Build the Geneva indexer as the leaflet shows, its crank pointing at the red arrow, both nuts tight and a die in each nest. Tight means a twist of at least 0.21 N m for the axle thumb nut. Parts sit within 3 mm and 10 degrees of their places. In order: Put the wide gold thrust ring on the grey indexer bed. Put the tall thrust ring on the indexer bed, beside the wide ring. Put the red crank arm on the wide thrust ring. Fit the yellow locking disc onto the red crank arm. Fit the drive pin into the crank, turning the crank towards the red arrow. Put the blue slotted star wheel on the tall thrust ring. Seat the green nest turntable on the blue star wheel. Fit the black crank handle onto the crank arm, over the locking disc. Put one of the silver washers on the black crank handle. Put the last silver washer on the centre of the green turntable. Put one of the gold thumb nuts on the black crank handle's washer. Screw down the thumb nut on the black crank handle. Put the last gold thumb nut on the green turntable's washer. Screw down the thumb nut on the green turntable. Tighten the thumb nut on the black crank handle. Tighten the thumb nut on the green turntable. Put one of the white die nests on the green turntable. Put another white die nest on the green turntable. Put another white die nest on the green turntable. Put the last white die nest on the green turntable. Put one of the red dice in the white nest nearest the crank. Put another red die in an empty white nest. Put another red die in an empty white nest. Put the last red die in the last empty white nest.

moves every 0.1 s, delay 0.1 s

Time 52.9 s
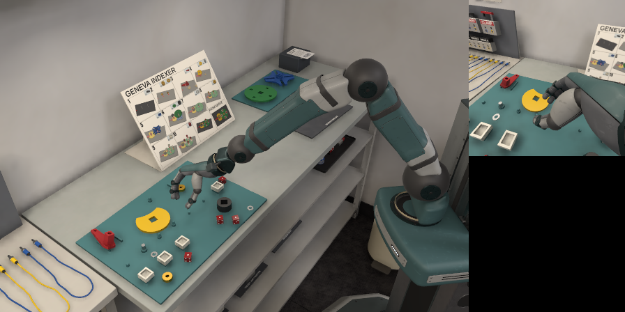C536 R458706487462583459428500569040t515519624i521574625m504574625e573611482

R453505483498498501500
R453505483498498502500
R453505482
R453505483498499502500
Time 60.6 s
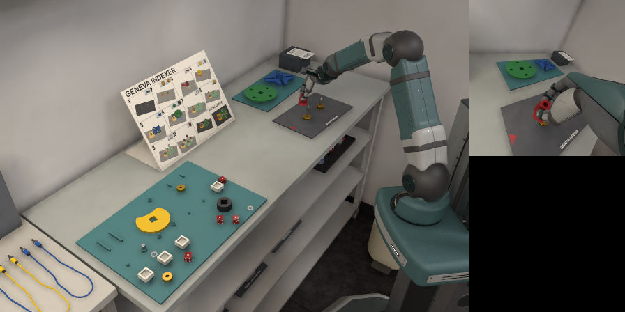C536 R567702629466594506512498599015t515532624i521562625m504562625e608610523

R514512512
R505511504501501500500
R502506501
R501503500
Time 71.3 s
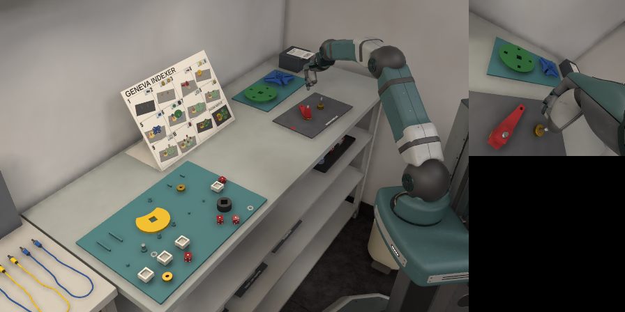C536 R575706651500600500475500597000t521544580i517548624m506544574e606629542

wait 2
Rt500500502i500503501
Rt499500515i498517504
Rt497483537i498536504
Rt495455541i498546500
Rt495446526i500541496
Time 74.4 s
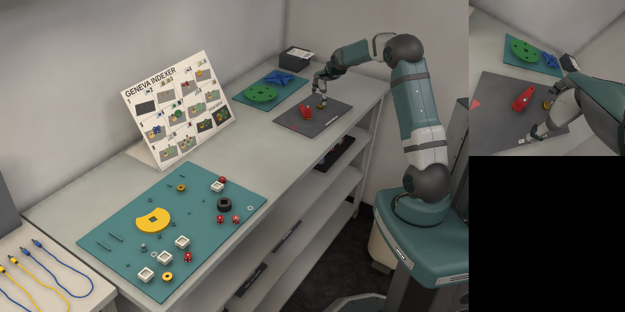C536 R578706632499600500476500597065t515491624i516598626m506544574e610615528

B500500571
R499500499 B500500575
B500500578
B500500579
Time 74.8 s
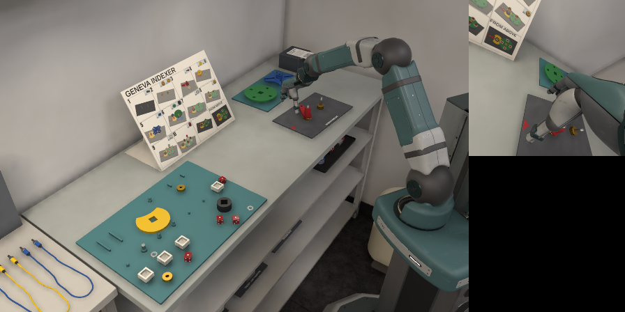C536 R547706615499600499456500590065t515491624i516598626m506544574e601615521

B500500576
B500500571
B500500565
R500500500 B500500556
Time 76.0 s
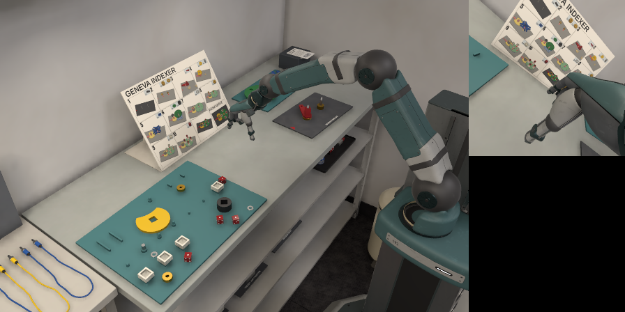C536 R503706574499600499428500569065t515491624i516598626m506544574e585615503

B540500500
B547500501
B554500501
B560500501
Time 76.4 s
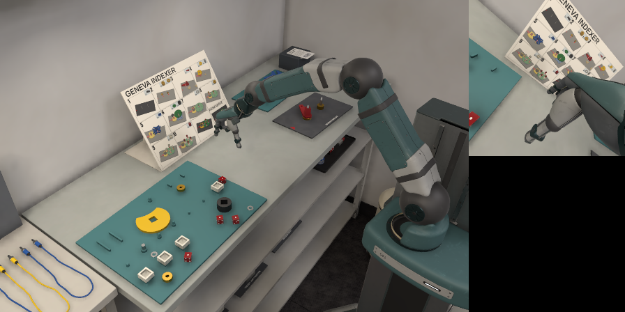C536 R490706561499600499428500569065t515491624i516598626m506544574e574615492

B565500501
B568500501
B570500500
B571500500
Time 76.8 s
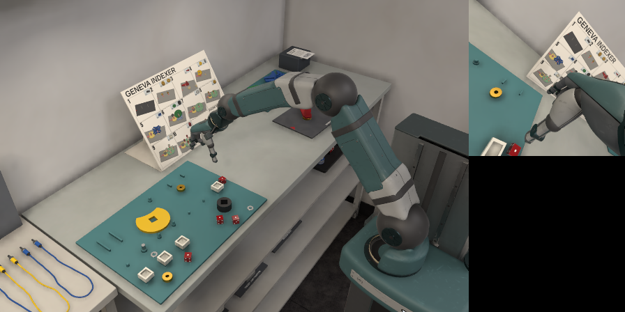C536 R470706542499600499428500569065t515491624i516598626m506544574e554615473

B571500501
B570500501
B568500500
B565500500
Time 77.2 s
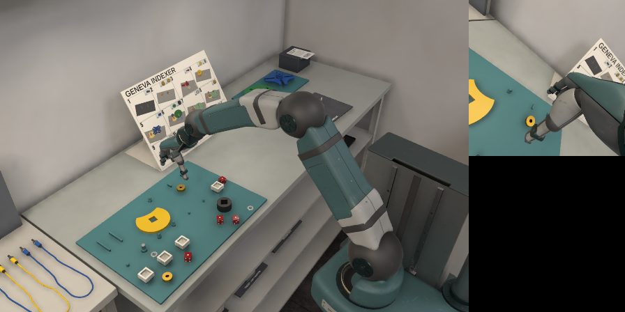C536 R451706523499600499428500569065t515491624i516598626m506544574e533615452

B561500501
B554500501
B548500500
B541500500
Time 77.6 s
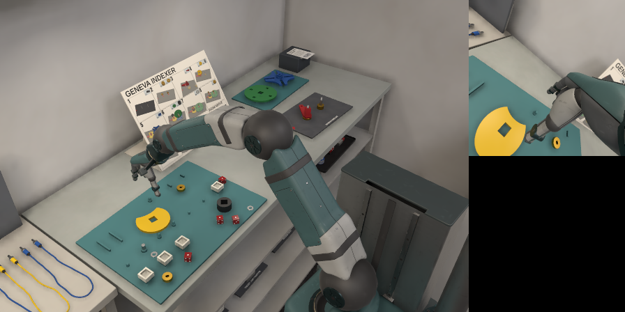C536 R430706503500600499428500569065t515491624i516598626m506544574e514615434

B533500500
B525500500
B516500500
hold
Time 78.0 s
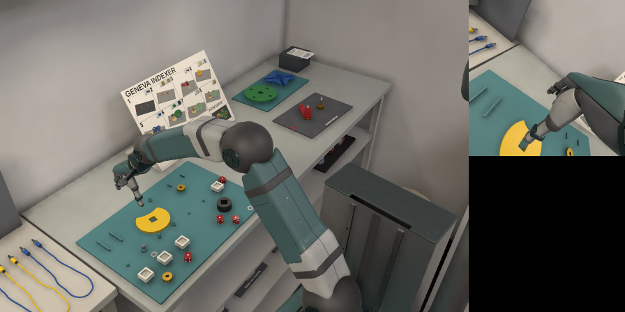C536 R421706494500600499428500569065t515491624i516598626m506544574e504615423

hold
hold
hold
hold
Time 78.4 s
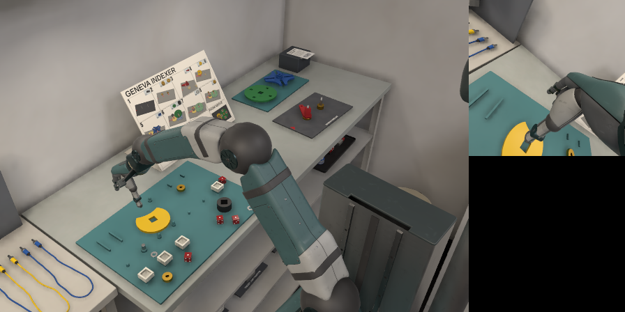C536 R421706493499600499428500569065t515491624i516598626m506544574e503615422

R508506499500501500500
R516512497499503501500
R523519495499505501500
R528523494499506501500
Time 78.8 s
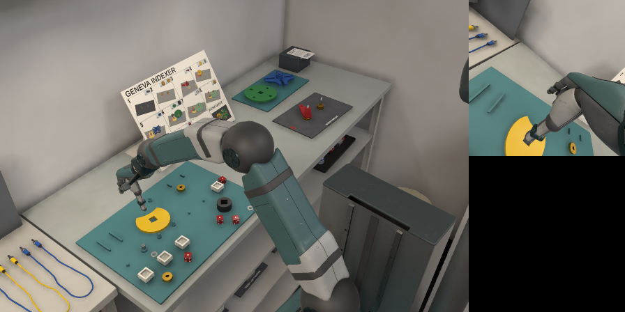C536 R425709492498600499430500571065t515491624i516598626m506544574e504614422

R531526494499506501500
R530525495499506501500
R521521496499504501500
R511516498499502500500
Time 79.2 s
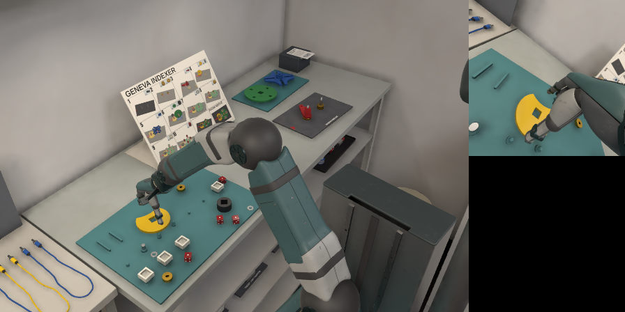C536 R437720490496600497436500577065t515491624i516598626m506544574e507612422

R505510500
R502506501
hold
hold
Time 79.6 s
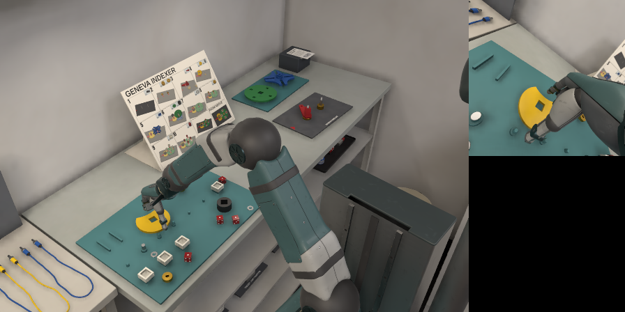C536 R439724490496600497437500577065t515491624i516598626m506544574e507613423

hold
R500507499
R500513499
R500513499
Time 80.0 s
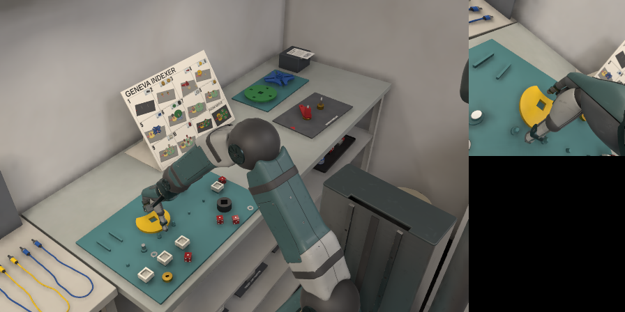C536 R439726489496600496437500577065t515491624i516598626m506544574e507613424

R500507500
R500503500
hold
Ri500506498
Rt500508501i500499499
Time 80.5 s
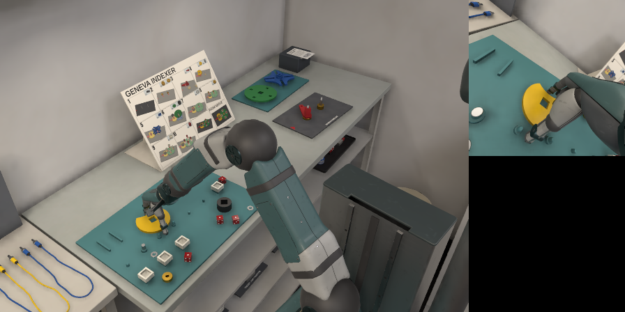C536 R439728489496600497437500577065t515491624i516598626m506544574e505615425

Rt500514500i500492499
Rt500513500
Rt500509500
Rt500502500i500501500
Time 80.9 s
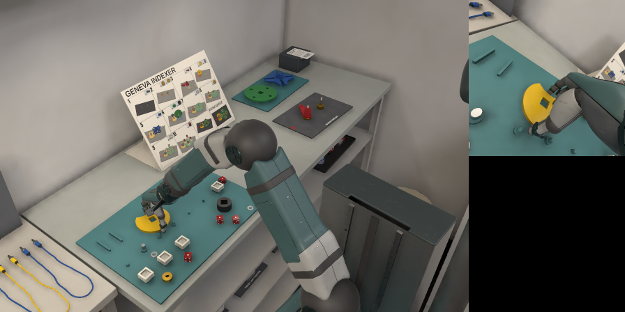C536 R439728489496600497437500577052t515502624i515593625m506544574e506614425

Rt500508501i500495502m500500498
Rt500514500i500488502m501500497
Rt500516500i500485501m501500497
Rt501516500i501483501m500500497
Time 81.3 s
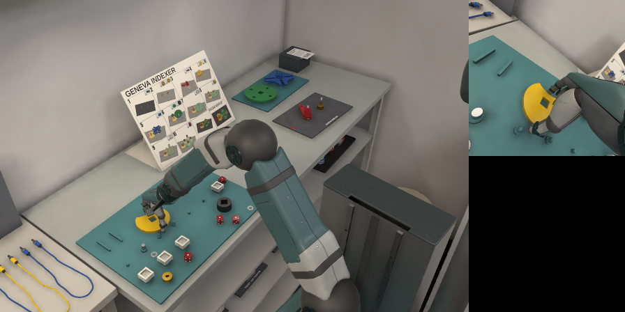C536 R439728489496600497437500577050t515504624i515594626m506544572e506614425

Rt501516500m500500497
Rm500500497
Rm500500497
hold
Rm500500497
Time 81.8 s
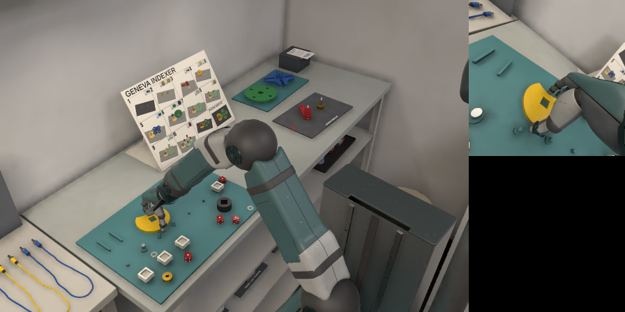C536 R439728489496600497437500577049t515505624i516593626m506544567e506614425

R500498499
R498492499m500500497
R486483496500498500500
R474476492500495500500
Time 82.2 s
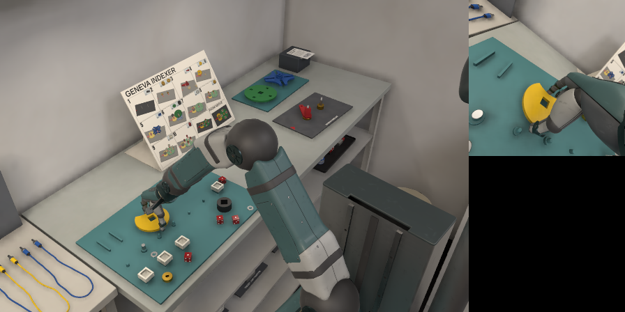C536 R438727489496600496436500577049t515505625i516593626m506544565e506614424

R466473489500494500500m500501499
R463473488500494500500
R461473487500494500500
R463474487500494500500
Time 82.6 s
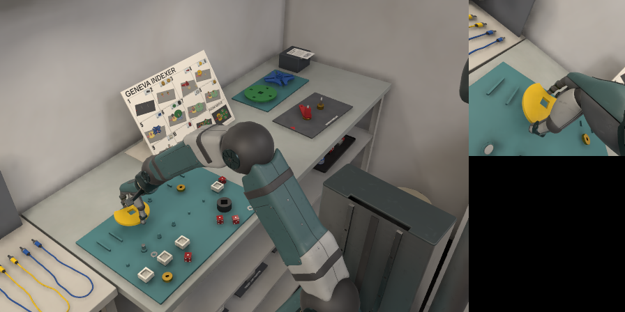C536 R424715485497600496430501571049t515505625i516593626m506545563e504613421

R469479489500495501500
R477485492500496501500
R486491495
R492494496
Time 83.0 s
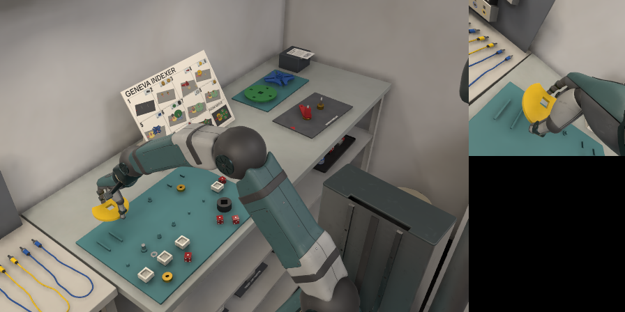C536 R412707481497600496425500566049t515505625i516593626m506545563e500614418

R496497498
hold
hold
hold
hold
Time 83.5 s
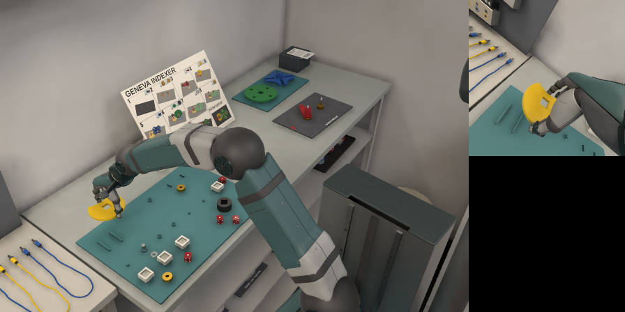C536 R411706481497600496425500566049t515505625i516593626m506545563e499615418

R500499500 B495500497
B487500492
R501499501500499500500 B477500485
B467501478
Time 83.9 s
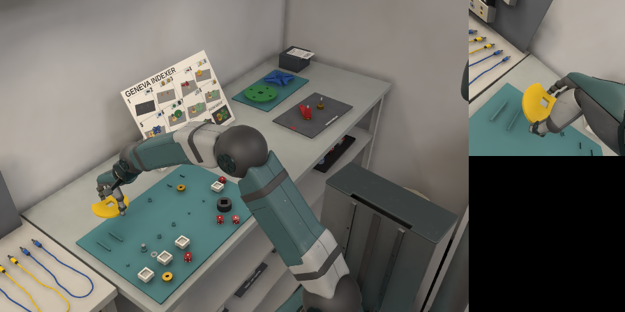C536 R414706485497600496426500567049t515505625i516593626m506545563e501615420

R501500501500500500500 B458501472
B451501469
B444502465
B438502460
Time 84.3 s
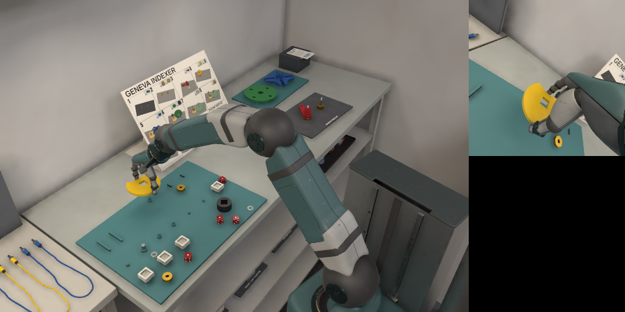C536 R436706509497600496432500573049t515505625i516593626m506545563e516615435

B434503458
R501499500 B430503456
B429503455
B429503456
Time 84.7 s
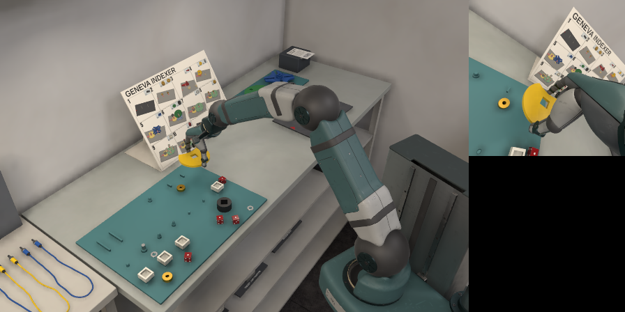C536 R473706542496600497442500581049t515505625i516593626m506545563e542615458

B431503455
Rt502516499i500484500 B433503457
B437503460
B442502464
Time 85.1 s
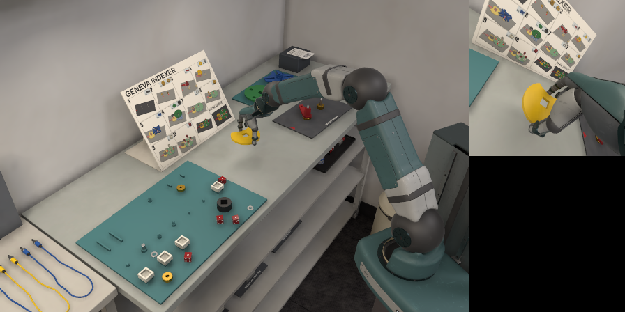C536 R515706570496600497453500588049t516504624i515593626m506545563e573615478

B448502469
B456501473
B465501478
R499500499 B474501484
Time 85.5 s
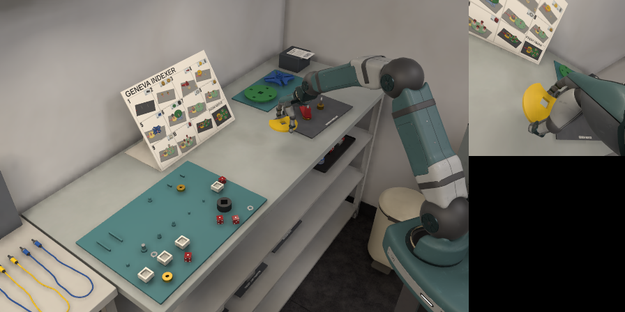C536 R547706587495600498461500592049t517505624i515593626m506545563e597615491

R498500499 B484501490
B493500496
Rt500516500
hold
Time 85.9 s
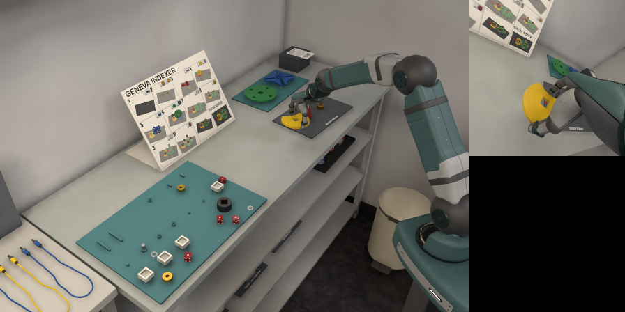C536 R555706591495600498463500593049t517505624i515593626m506545563e606615494

hold
hold
hold
hold
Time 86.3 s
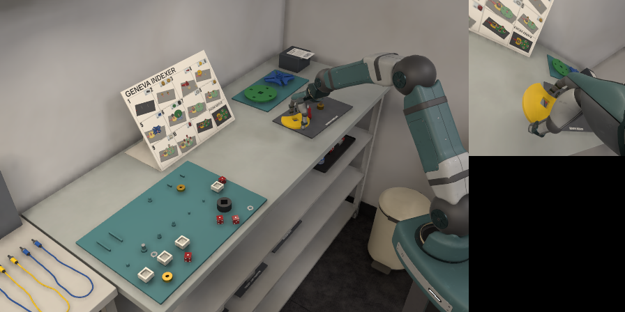C536 R555706591495600498463500593050t516504624i515593626m506545563e606615495

R505500512500502500500t499517500i501484501
R511500525500504500500
R517500539500505500500
R521500547501506500500
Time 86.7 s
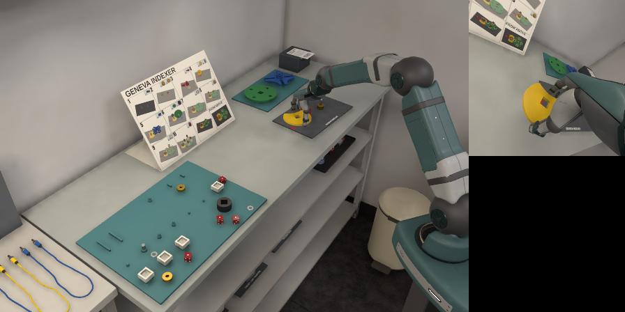C536 R558706598495600498467501594049t515505625i515593626m506545563e606617497

R524501552501507500500
R523501553501506500500
R522501553501506500500
R522502549501506500500
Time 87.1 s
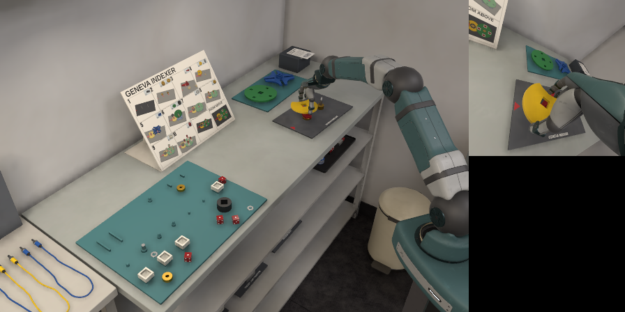C536 R568706619495600498475500597049t515505625i515593626m506545563e608629510

R516508533
R508513515501502500500
R503511504
R501507501
